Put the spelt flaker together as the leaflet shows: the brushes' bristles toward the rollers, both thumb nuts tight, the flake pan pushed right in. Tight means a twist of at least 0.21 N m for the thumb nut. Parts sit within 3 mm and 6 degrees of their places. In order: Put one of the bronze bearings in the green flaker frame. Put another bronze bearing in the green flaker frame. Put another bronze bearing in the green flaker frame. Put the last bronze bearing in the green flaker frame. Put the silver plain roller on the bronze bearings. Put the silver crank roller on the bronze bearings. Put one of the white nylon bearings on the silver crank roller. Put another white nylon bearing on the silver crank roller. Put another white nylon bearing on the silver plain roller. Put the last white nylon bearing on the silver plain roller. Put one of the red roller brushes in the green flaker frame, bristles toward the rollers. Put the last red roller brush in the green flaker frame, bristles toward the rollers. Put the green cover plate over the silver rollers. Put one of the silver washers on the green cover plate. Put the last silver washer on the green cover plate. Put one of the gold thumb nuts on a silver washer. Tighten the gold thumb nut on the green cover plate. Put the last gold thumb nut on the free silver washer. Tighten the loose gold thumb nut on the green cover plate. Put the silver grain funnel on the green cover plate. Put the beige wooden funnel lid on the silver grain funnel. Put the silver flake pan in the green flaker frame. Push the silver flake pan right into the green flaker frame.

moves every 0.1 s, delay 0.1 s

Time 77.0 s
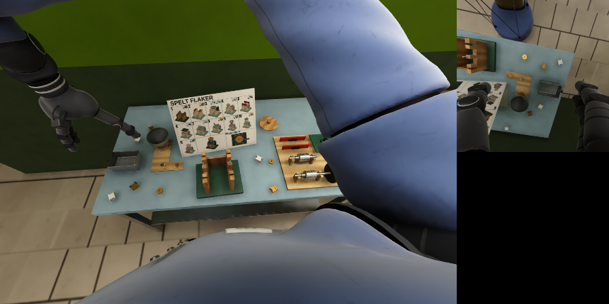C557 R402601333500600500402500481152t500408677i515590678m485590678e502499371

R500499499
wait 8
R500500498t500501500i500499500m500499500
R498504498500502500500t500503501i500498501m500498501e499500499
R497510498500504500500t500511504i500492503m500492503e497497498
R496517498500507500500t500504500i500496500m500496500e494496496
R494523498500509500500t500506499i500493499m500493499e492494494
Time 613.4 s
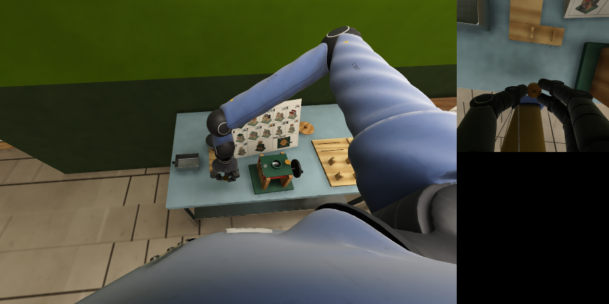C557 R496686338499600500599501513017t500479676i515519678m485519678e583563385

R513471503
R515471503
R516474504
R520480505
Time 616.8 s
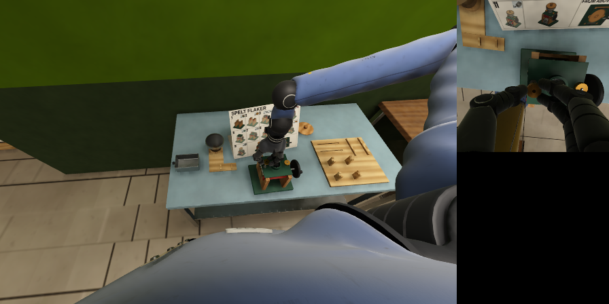C557 R544671351500600500599500513017t500479676i515519678m485519678e643546357

R499502499
R499502499
R499501498
R499501498
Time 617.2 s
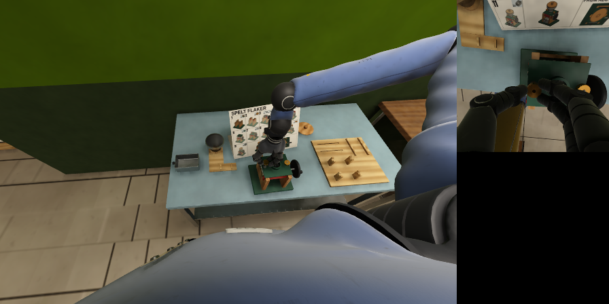C557 R544673351500600500599500513017t500479676i515519678m485519678e642547357

R499501498
hold
R499500499
R499501499
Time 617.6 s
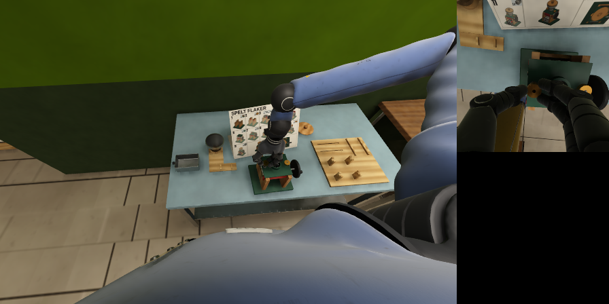C557 R544674351500600500599500513017t500479676i515519678m485519678e642547358

R499501499
R499498499
hold
hold
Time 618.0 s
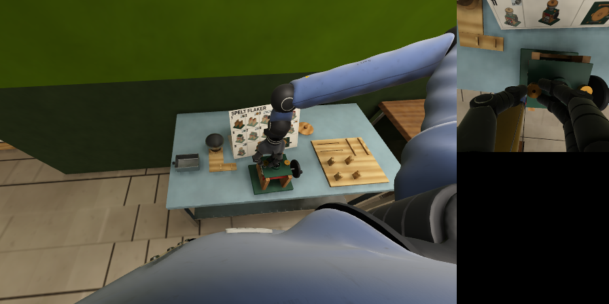C557 R544674351500600500599500513017t500479676i515519678m485518678e642548358

hold
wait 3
R499499498
R498500498
hold
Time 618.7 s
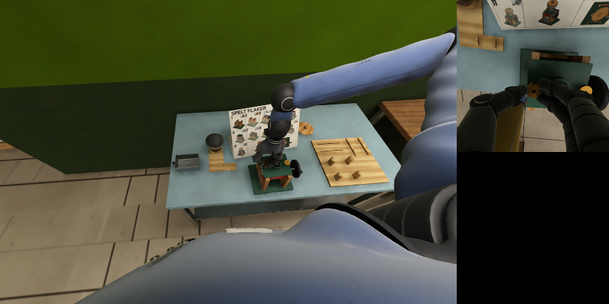C557 R544674351500600500599500513017t500479676i515519678m485518678e642548357

R499500498
hold
hold
hold
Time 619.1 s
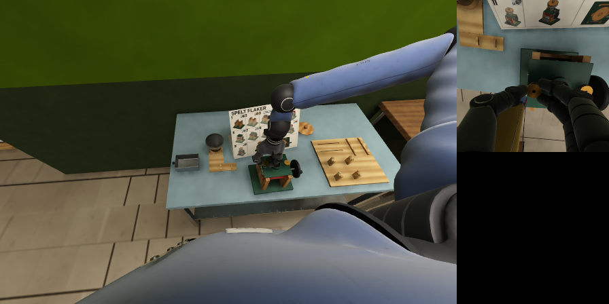C557 R544674351500600500599500513017t500479676i515519678m485518678e642548358

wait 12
R499499498
R500498498
hold
R498498498
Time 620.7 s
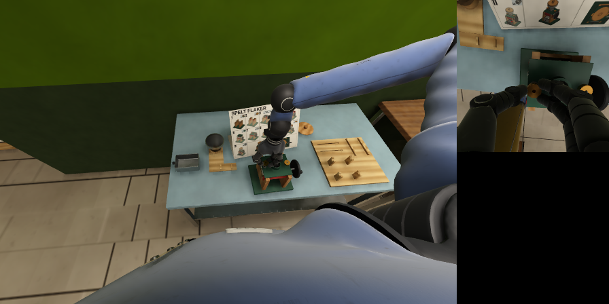C557 R544674351500600500599500513017t500479676i515519678m485518678e642548357

R497497499
hold
hold
R499500498
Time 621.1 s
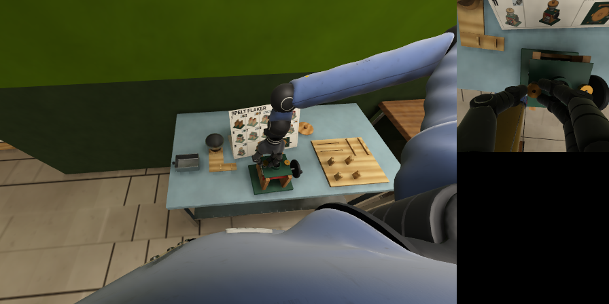C557 R543674351500600500599500513017t500479676i515519678m485518678e642548358

hold
R499500499
R499500499
hold
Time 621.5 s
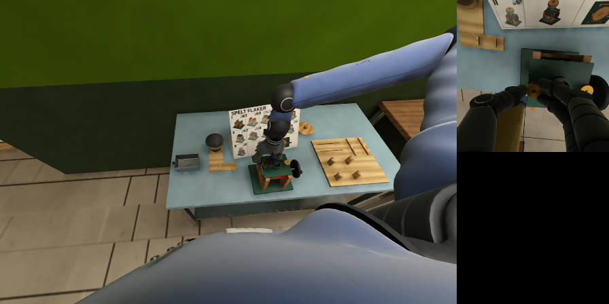C557 R543674351500600500599500513017t500479676i515519678m485518678e642548358

R499500499
hold
R500498500
R500498501
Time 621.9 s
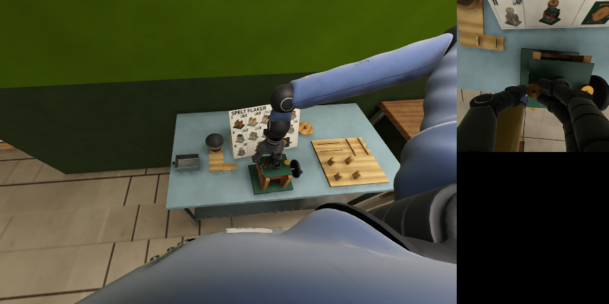C557 R543674351500600500599500513017t500479676i515518678m485518678e642548358

hold
R501497498
hold
hold
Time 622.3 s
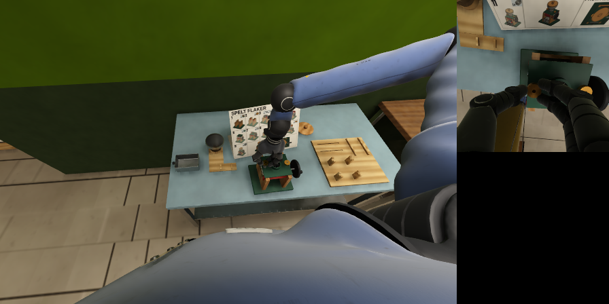C557 R544674352500600500599500513017t500479676i515518678m485518678e642548357

R499500499
hold
R499500499
R499500498
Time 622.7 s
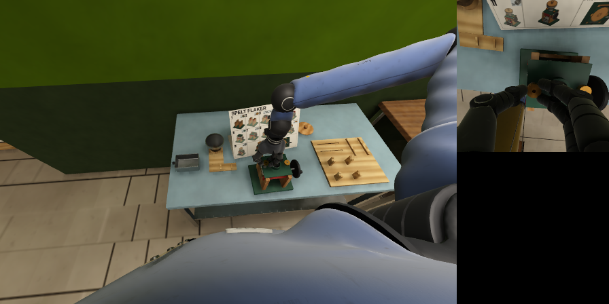C557 R544674352500600500599500513017t500479676i515518678m485518678e643548357

R499500498
hold
R498500498
R499499497
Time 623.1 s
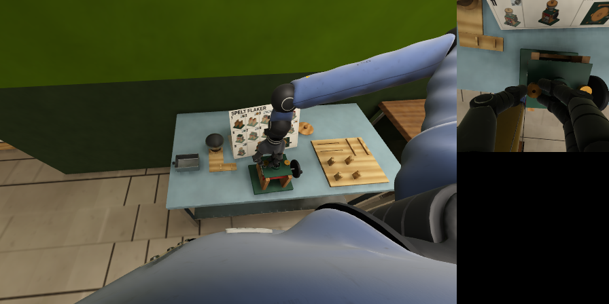C557 R544674352500600500599500513017t500479676i515519678m485518678e643548357

R500498497
R499498498
R498497497
hold
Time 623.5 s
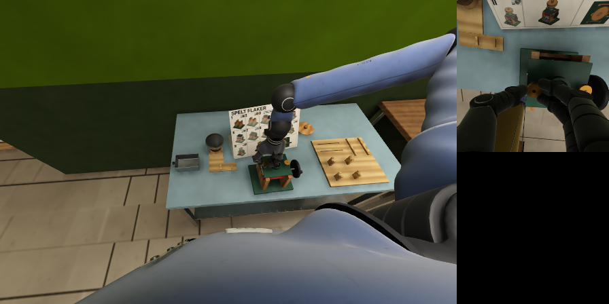C557 R544674351500600500599500513017t500479676i515519678m485518678e643548357

hold
R499500498
hold
R499500499
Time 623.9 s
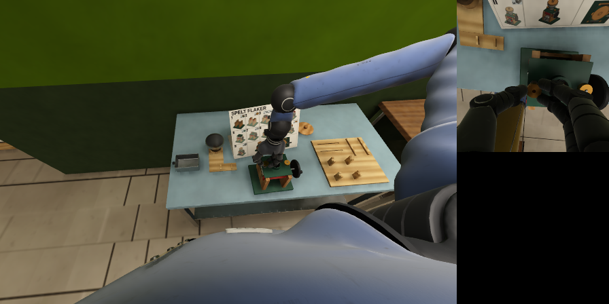C557 R544674351500600500599500513017t500479676i515519678m485518678e642548357

R499500499
hold
R499500499
R499500499
